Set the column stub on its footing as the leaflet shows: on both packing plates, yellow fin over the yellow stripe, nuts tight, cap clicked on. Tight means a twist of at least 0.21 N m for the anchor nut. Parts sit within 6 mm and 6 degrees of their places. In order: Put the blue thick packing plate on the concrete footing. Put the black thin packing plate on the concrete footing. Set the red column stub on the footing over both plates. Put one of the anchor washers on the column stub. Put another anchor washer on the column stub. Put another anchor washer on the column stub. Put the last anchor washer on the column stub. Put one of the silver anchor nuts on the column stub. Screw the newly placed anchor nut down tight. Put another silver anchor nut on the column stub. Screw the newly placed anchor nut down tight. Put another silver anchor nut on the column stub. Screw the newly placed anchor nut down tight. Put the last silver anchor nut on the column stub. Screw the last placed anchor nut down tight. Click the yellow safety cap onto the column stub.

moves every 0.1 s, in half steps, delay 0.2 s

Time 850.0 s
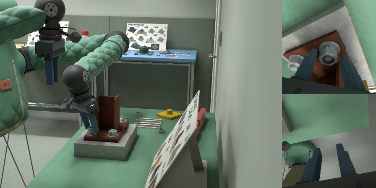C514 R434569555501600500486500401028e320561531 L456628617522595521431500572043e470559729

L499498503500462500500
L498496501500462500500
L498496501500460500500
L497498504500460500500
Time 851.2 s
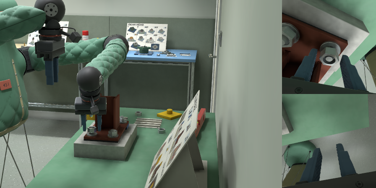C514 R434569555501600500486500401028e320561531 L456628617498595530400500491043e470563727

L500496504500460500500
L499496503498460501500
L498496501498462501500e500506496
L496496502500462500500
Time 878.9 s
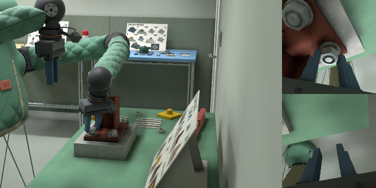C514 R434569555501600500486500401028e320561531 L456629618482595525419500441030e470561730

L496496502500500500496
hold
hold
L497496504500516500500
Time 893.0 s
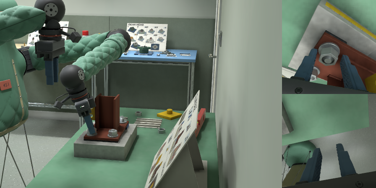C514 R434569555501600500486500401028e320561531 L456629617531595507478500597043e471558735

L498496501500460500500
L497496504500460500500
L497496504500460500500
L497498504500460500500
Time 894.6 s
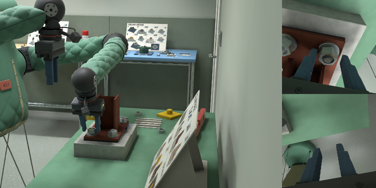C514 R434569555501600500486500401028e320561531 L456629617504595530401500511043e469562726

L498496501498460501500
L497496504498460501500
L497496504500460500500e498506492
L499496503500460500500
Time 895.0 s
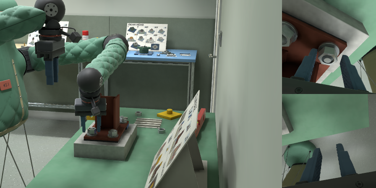C514 R434569555501600500486500401028e320561531 L456629617496595530401500485043e469563727

L499496503499460498500
L499498503500460500500
L499496503498462501500
L499496503498470501500
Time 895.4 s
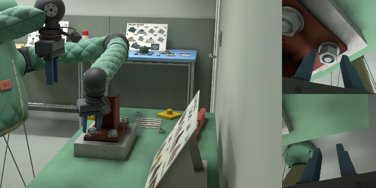C514 R434569555501600500486500401028e320561531 L456629618487595527410501456043e470562729

hold
hold
L496496502500500500496
L498496501500502500500
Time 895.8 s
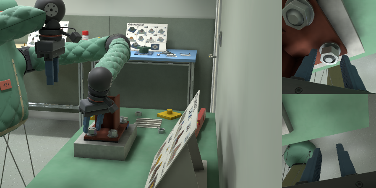C514 R434569555501600500486500401028e320561531 L456629618482595524421500439043e471563731

L499496503500502500496
hold
L499498503500500500496
hold
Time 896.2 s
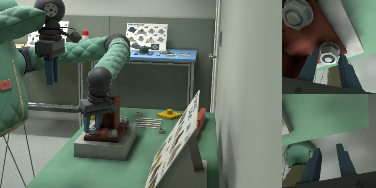C514 R434569555501600500486500401028e320561531 L456629618482595524420500440036e471563731

L497498504500500500496
L497496504
L497496504500500500496
hold
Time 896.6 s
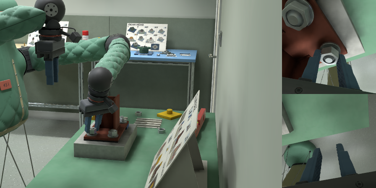C514 R434569555501600500486500401028e320561531 L456629618482595524420500439030e471563731

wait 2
L497496504500518500500
L497496504500534500500
L496496502500540500500
L496498502500540500500
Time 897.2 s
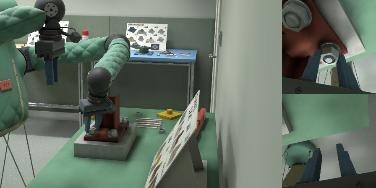C514 R434569555501600500486500401028e319561531 L456629618484595526415500447029e471563730

L496498502500540500500
L496498502500540500500
L496498502500540500500
L496498502500540500500
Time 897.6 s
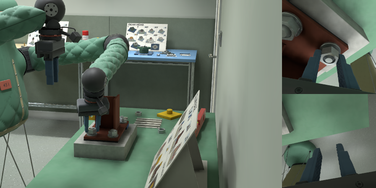C514 R434569555501600500486500401028e320561531 L456629618492595529404500473029e470563728

L496498502500540500500
L496498502500542500500
L496498502500542500500
L496498502500540500500
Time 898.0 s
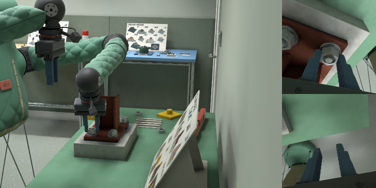C514 R434569555501600500486500401028e320561531 L456629617503595530400501507029e469562726

L496498502500540500500
L494498501500540500500
L494498501500540500500
L494498501500540500500
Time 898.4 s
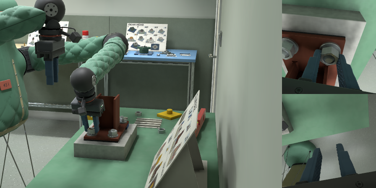C514 R434569555501600500486500401028e320561531 L457629617511595529405501532029e469561726

L494498501501540502500
L494498501501542502500
L494498501501540502500
L494498501501540502500
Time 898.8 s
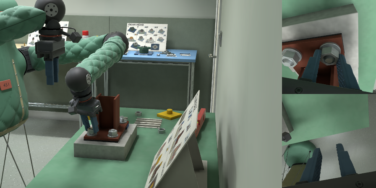C514 R434569555501600500486500401028e320561531 L457629617519595525419501558029e469560727

L494498501501540502500
L494498501501542502500
L492498502501542502500
L492498502501540502500
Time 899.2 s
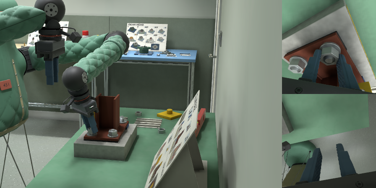C514 R434569555501600500486500401028e319561531 L457629617526595518439501580029e470559729

L492498502501540502500e503504505
L492498502501542502500
L493498504501542502500
L491496505501538502500
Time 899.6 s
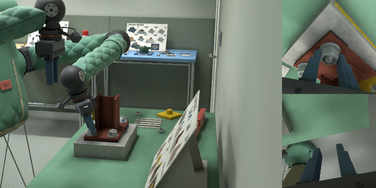C514 R434569555501600500486500401028e319561531 L457629616530595510466501594029e471558733

L491496505501522502500
L491496505501508502500
hold
hold
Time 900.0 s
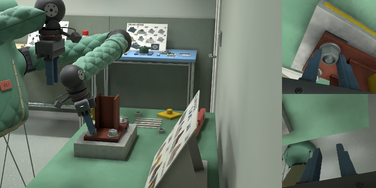C514 R434569555501600500486500401028e319561531 L456629616532595504487501599029e472558736

L497496504500500500500
hold
hold
hold
L499498503
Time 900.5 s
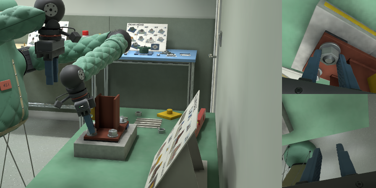C514 R434569555501600500486500401028e319561531 L456629616532595504487501599029e472558736

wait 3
L499498503500500500514
hold
hold
L499496503
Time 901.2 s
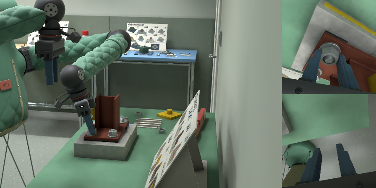C514 R434569555501600500486500401028e320561531 L456629616532595504487501599031e472558736

L497496504500496500500
L495496503501482502500
L493496504501468502500
L495496503498462501500
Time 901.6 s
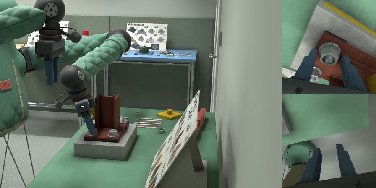C514 R434569555501600500486500401028e320561531 L456630617531595505484500599043e472558736

L496498502500460500500
L497498504500460500500
L497496504500460500500
L500496504499460498500
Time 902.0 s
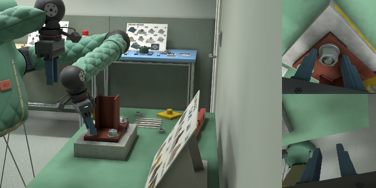C514 R434569555501600500486500401028e320561531 L456630616528595514457500590043e471559732

L499496503499460498500
L496498502500462500500
L496496502498460501500
L499496503498460501500
